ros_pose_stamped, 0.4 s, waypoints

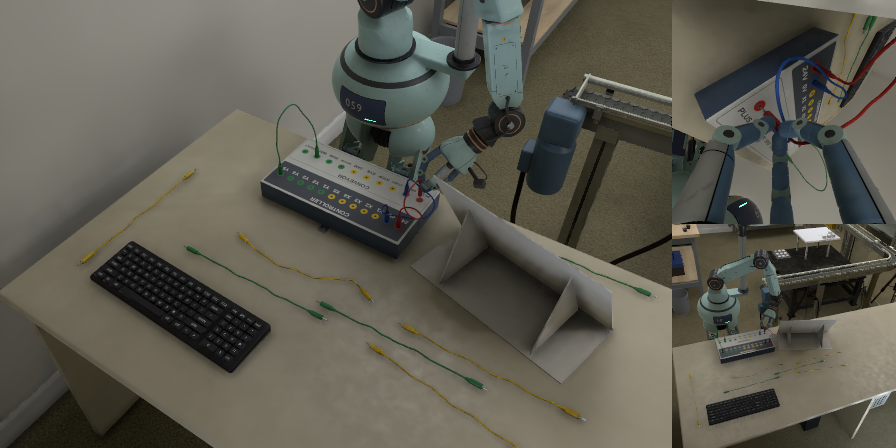R 264 287 111, 49 -52 -70, 46 -53 71, 7, tips 0 -20 149, 7 -2 141, -7 -2 141. Base. Camera 1336 759 1147, -58 -39 -71, -56 83 0
pose: {position: {x: 0.2641, y: 0.2867, z: 0.1111}, orientation: {x: 0.862, y: 0.327, z: 0.147, w: 0.357}}
gripper: {position: 0.0071}
thumb: {thumb_x: 0.0000, thumb_y: -0.0200, thumb_z: 0.1490}
index: {index_x: 0.0073, index_y: -0.0020, index_z: 0.1410}
middle: {middle_x: -0.0068, middle_y: -0.0019, middle_z: 0.1409}
base: {forward: 0.0000, left: 0.0000, turn_left: 0.000}

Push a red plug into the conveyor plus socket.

pose: {position: {x: 0.2638, y: 0.2872, z: 0.1051}, orientation: {x: 0.862, y: 0.327, z: 0.147, w: 0.357}}
gripper: {position: 0.0106}
thumb: {thumb_x: 0.0000, thumb_y: -0.0168, thumb_z: 0.1479}
index: {index_x: -0.0098, index_y: -0.0058, index_z: 0.1290}
middle: {middle_x: 0.0094, middle_y: -0.0060, middle_z: 0.1295}
base: {forward: -0.0002, left: 0.0000, turn_left: 0.000}
